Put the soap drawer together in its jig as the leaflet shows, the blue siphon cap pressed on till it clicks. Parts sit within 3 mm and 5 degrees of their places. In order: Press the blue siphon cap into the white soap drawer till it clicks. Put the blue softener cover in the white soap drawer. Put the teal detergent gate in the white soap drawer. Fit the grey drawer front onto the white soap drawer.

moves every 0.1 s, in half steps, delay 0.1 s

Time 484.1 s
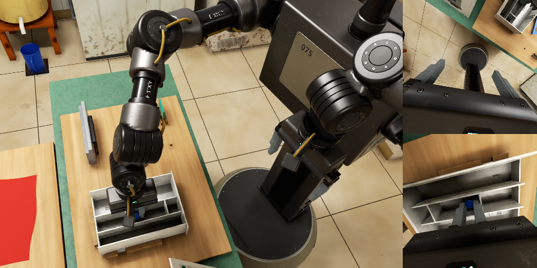C555 R477717336504599489404500471017e486625401 L558646333500600500444500583110e604570288

R501504502500500500505
hold
hold
hold
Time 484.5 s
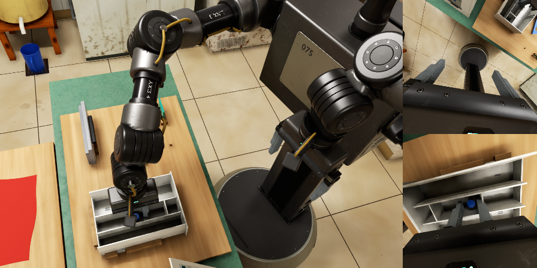C555 R477717336504599489404500471022e486625401 L559646333500600500444500583110e604570288

hold
hold
hold
hold
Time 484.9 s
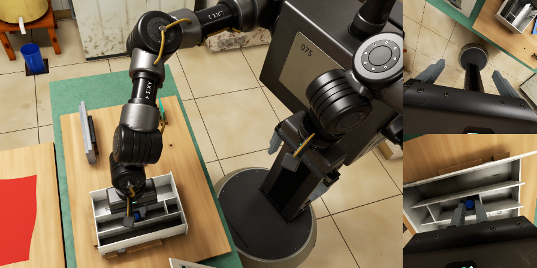C555 R477718336504599489404500471022e486625401 L558646333500600500444500583110e604570288

R500484500
R500466500
R499454503500502500500
R497456513500508500500
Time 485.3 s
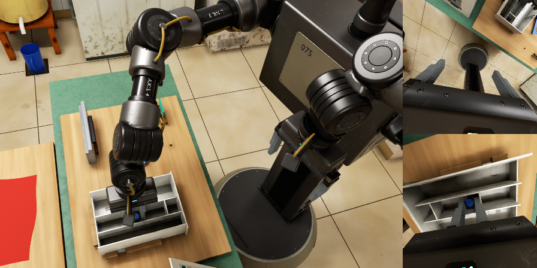C555 R477713336504599489404500471022e486621402 L558646333500600500444500583110e604570288

R491458536503524501500e485464532
R483462560504542500512
R475468586509556500500
R472476598509564500500
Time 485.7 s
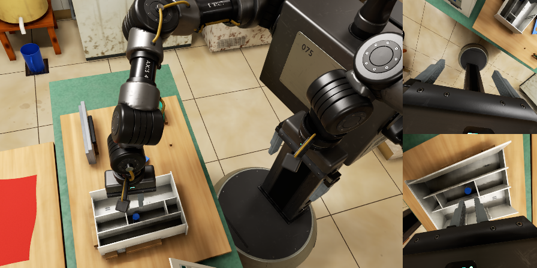C555 R475705345501600491400500491022e481615411 L559646333500600500444500583110e603570288

R472488603511568499500
R476504601510566497500
R479528588509560496500
R483548569507552496500
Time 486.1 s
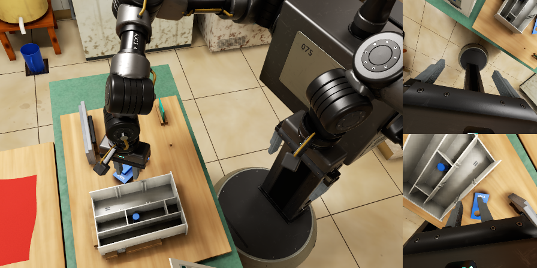C555 R470704365499600497407500537034e474616426 L558646333500600500444500583110e603570288

R489554541505538497500
R495544518504522498500
R500524504502510499500
hold
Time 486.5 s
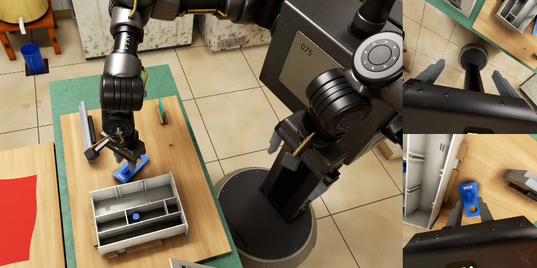C555 R467713373501600501418500558034e472623429 L558646333500600500444500583110e603570288

hold
hold
R500500500
R500506500498500501500
